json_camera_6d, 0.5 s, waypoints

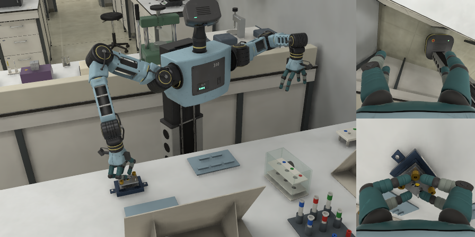R -216 238 1536, 17 89 42, 40 -45 80, 13, tips 19 -15 109, 19 15 109, -19 15 109, -19 -14 109. L 565 -170 1883, 4 88 48, -81 31 -50, 112, tips 19 66 131, 19 -66 131, -19 -66 131, -19 66 131. Base. Camera 988, -4 -88 -48
{"right": {"position": [-0.216, 0.238, 1.536], "rotation": [-0.901, -0.038, 0.433, 0.402, -0.452, 0.796], "gripper": 0.013, "thumb": [0.019, -0.015, 0.109], "index": [0.019, 0.015, 0.109], "middle": [-0.019, 0.015, 0.109], "ring": [-0.019, -0.014, 0.109]}, "left": {"position": [0.565, -0.170, 1.883], "rotation": [0.590, 0.369, -0.718, -0.806, 0.312, -0.502], "gripper": 0.112, "thumb": [0.019, 0.066, 0.131], "index": [0.019, -0.066, 0.131], "middle": [-0.019, -0.066, 0.131], "ring": [-0.019, 0.066, 0.131]}, "base": [0.000, 0.000, 0.000]}

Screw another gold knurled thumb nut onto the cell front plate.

{"right": {"position": [-0.220, 0.227, 1.557], "rotation": [-0.647, 0.502, -0.575, -0.751, -0.289, 0.593], "gripper": 0.008, "thumb": [0.019, -0.010, 0.109], "index": [0.019, 0.010, 0.109], "middle": [-0.019, 0.010, 0.109], "ring": [-0.019, -0.009, 0.109]}, "left": {"position": [0.565, -0.170, 1.883], "rotation": [0.590, 0.369, -0.718, -0.806, 0.313, -0.502], "gripper": 0.112, "thumb": [0.019, 0.066, 0.131], "index": [0.019, -0.066, 0.131], "middle": [-0.019, -0.066, 0.131], "ring": [-0.019, 0.066, 0.131]}, "base": [0.000, 0.000, 0.000]}
